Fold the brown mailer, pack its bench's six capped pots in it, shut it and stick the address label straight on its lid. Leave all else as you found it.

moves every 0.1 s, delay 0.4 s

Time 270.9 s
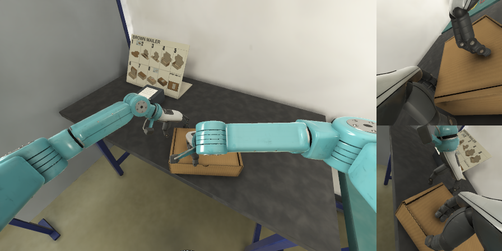C546 R504614323500600493482507598043t515518625i521576626m504576625e582559295 L487622358510599505412511454068t515495624i521413625m504412625e413576294 E504546

R508468499 L500471512
R521462498503500500500 L498459508500499500500
R536470497506500501500e537481488 L495455499501497500500i501500500
R544477497507500501500 L485457490502492499500
R545479497507500501500 L476462482502487497500
R545480497507500501500 L470468477502484497500
R546480497507500501500 L469468477502483496500
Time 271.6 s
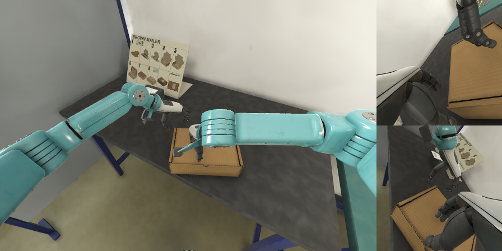C546 R508604322501600494482506598043t515518625i521576625m504576625e586554294 L487611361510599505412511453068t515495624i521412625m504412625e413571296 E504546

R546480497507500501500e544487462 L469468477502484496500
R546480497507500501500e541487457 L470469477502484497500e467485478
R546480501507500501500e537488453 L479479485501489498500
R545481507507500501500e531490453 L492491494
R531488507505500501500e519494467
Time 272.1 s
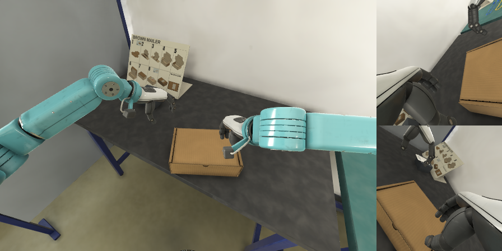C546 R532592321498600508482492598043t515518625i521576625m504576625e611549280 L475591353512598512426517435068t515495624i521412625m504412625e396566289 E504546

R513495504
hold
hold
R509485507505506500500
R519470515510512499500
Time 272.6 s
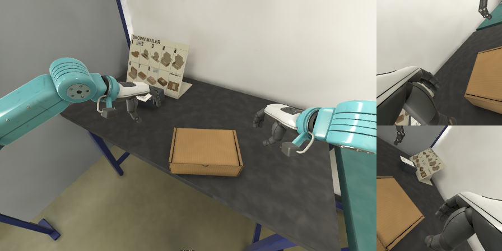C546 R554582323496598521482479596043t515518625i521576625m504576625e628543258 L466582346513598516438521424068t515495624i521412625m504412625e386561282 E504546

R522463516512514499500
R521463515512514499500
R521464513512514499500
R521465511513514499500
R521464512513513499500e498490502
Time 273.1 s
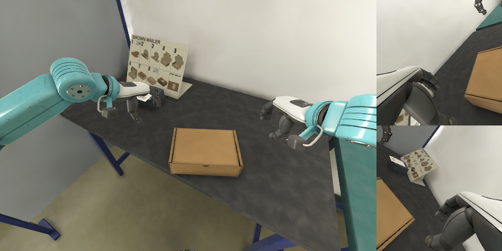C546 R558578326497597526487474596043t515518625i521576625m504576625e628541257 L466582346513598516438521424068t515495624i521412625m504412625e386561282 E504546

R521464514512513499500
R521464515512514498500
R519467514511513498500
R512479508507508499500
R504493503503503500500
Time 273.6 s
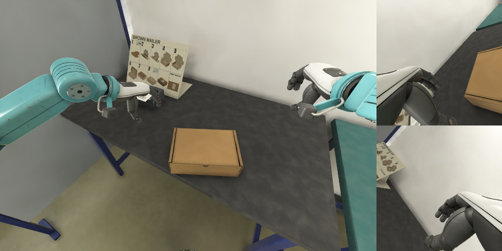C546 R571556335509587548513451586043t515518625i521576625m504576625e629537257 L466582346513598516438521424068t515495624i521412625m504412625e387561282 E504546

hold
hold
hold
hold
B502502499
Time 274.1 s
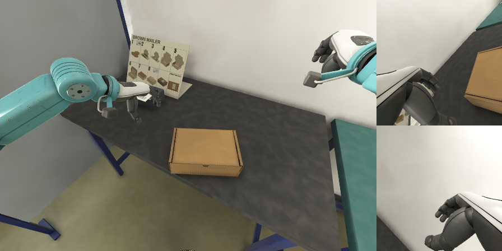C546 R579542340520579558526438574043t515518625i521576625m504576625e627535260 L466582346513598516438521424068t515495624i521412625m504412625e387561282 E504546

B507508497
B515516493
B524524490
B531531487
L499501502 B536537485
B540541482
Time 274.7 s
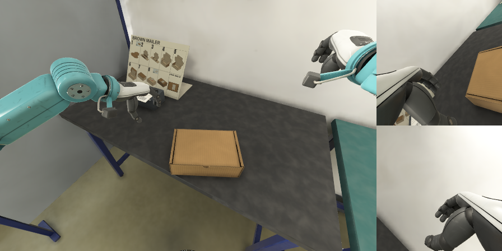C546 R579542341519579559526438574043t515518625i521576625m504576625e627535260 L466582347513598516438521424068t515495624i521412625m504412625e387561282 E504546

B543544481
B545545481
B545545481
B543544481
B540541482
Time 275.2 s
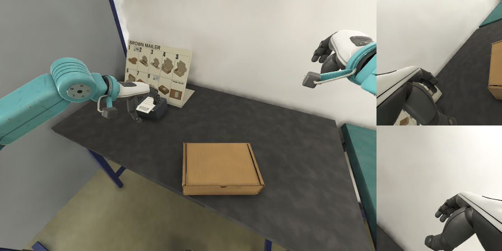C546 R579542340520579559526438574043t515518625i521576625m504576625e629535258 L466582347513598516438521424068t515495624i521412625m504412625e388561279 E504546

B535536484
R501500499 B530530487
B523524490
B516516493
B508508497
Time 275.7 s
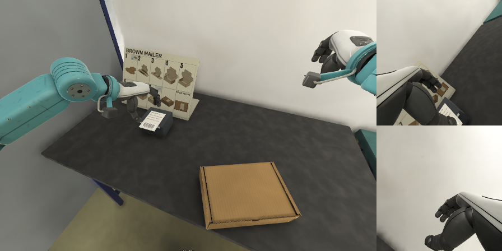C546 R579542340520579559526438574043t515518625i521576625m504576625e629535258 L466582347513598516438521424068t515495624i521412625m504412625e388561279 E504546

hold
hold
hold
hold
L499502500501499499500t501498500i500501500m500501500
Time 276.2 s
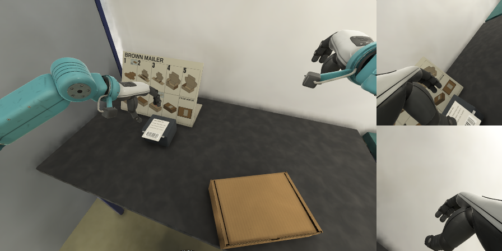C546 R579543340520579558526438574043t515518625i521576625m504576625e627535259 L466582346514598516438521424068t515495624i521412625m504412625e387561282 E504546

L497511496506496497500t501492500i500507500m500506500
L493520492512492494500t500487500i500513500m500512500
L491526490515490492500t500487500i500513500m500512500
L492526490515490492500t500489500i500512500m500512500
L493526490515490492500t500491500i500507500
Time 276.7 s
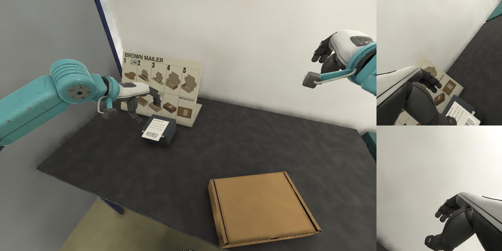C546 R579543340520579559526438574043t515518625i521576625m504576625e627535260 L466583346514597518439523424066t515494624i521412625m504413625e386562282 E504546

L493526491515490492500t500493500i500505500m500505500
L493526491515490492500t500498500i500504500m500504500
L493526490515490492500t500498500
L493527490516490492500t500498500
L493526491515490493500t500499500
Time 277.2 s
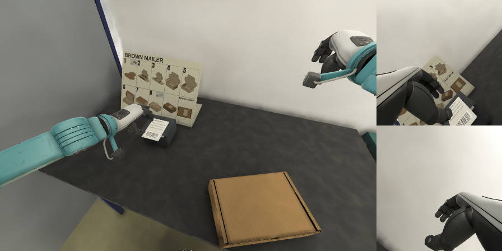C546 R579543340520579559526438574043t515518625i521576625m504576625e627535260 L462596342522586546458550424032t515477624i521430625m504429625e380572265 E504546

L495518495509493497500t500498500i500502500m500501500
Lt500500501i500499500m501500500
L499501501i500499500
Lt500501500
L500501501
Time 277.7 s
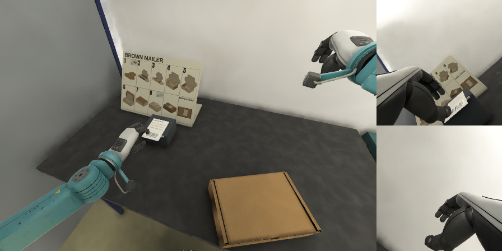C546 R579542340520579559526438574043t515518625i521576625m504576625e627535260 L459607338524569568478573435026t515474624i521433625m504433625e388593241 E504546

L503509510
L505517519m499500500
L505517520
L504514515
L504512512e509505508
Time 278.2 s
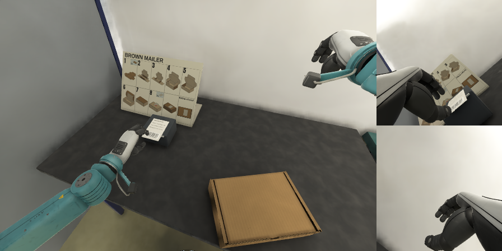C546 R579542340520579559526438574043t515518625i521576625m504576625e627535260 L459610339522567571480574436026t515474624i521433625m505433625e391596238 E504546

L503510511
L502506507
hold
hold
hold
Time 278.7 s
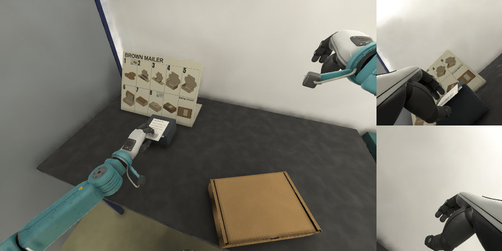C546 R579542340520579559526438574043t515518625i521576625m504576625e627535260 L461618348522567571480574436026t515474624i521433625m504433625e398601242 E504546

hold
Lt500497500i500502500m500503500
Lt500495500i500505500m500505500
Lt500495500m500505500
Lt500496500i500505500m500505500
Lt500496500i500505500m500505500
Lt500496500i500505500m500506500
Lt500496500i500505500m500506500
